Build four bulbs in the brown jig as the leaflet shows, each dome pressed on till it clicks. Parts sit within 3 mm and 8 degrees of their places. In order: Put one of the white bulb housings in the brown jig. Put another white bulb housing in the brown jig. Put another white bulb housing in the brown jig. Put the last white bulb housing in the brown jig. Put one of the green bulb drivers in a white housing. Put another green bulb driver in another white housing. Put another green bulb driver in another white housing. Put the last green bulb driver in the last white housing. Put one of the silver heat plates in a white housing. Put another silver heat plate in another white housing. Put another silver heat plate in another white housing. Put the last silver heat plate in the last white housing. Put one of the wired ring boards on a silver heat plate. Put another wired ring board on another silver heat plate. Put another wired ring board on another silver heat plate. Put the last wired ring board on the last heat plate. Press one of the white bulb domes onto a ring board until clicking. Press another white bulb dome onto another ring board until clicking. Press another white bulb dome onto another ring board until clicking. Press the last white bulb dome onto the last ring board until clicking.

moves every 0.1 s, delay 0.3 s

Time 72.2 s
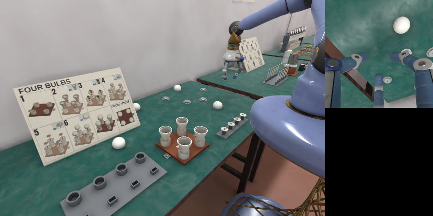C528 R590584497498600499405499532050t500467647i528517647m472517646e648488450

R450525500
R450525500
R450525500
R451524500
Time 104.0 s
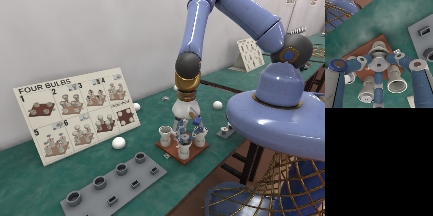C528 R519598375499600500405499532032t500477646i521512646m478512646e545482433

hold
hold
Rt500501500i498499499m504498499
Rt500497500i501501499m500501499
Rt500492500i506503500m495503500
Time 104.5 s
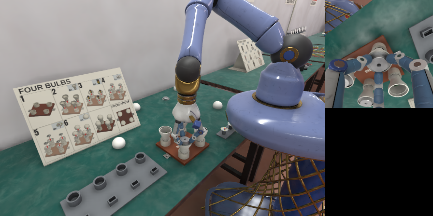C528 R520599375499600500405499532032t500477646i521512646m478512646e544484434

Rt500490500i507504500m493504500
hold
hold
hold
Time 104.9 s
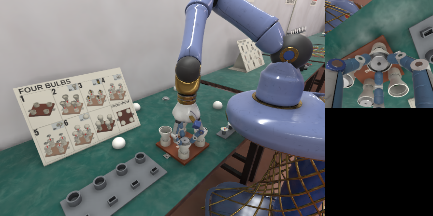C528 R520599375499600500405499532042t500470646i525514646m475514646e544484434

hold
hold
hold
hold
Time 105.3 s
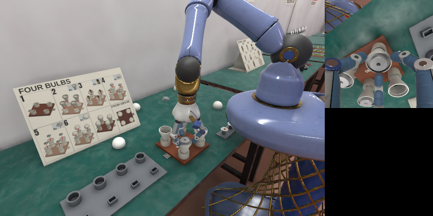C528 R520599375499600500405499532050t500467646i528516646m471516646e544484434

R500498501
R500490501
R502481503
R508478513
